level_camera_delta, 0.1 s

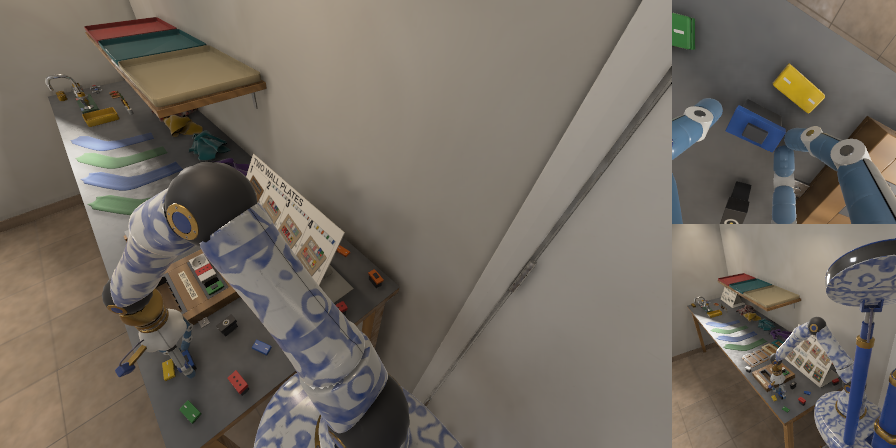R -366 706 288, 0 100 1, -62 -1 79, 40, tips 0 -64 146, 9 5 146, -8 5 146. Base. Head -39 45. Camera 742, 0 70 71, 100 0 0

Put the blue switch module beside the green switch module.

R501504499500500500501t500500500i500500500m500500500 B500500500
